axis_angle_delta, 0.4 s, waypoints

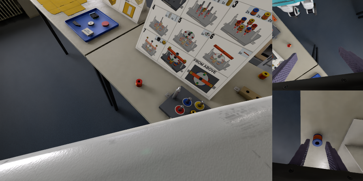R 524 -625 36, 35 21 -91, -50 87 0, 48. L 397 190 482, 0 0 -100, 0 100 0, 128. Base. Head -14 60. Camera 135 -16 511, 49 -12 -87, -24 -97 0

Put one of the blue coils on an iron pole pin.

right position: 0.1 -0.1 -0.9; rotation: -0.68 -0.70 -0.22 0.1
left position: 0.0 0.0 0.0
base: 0.0 0.0 0.0
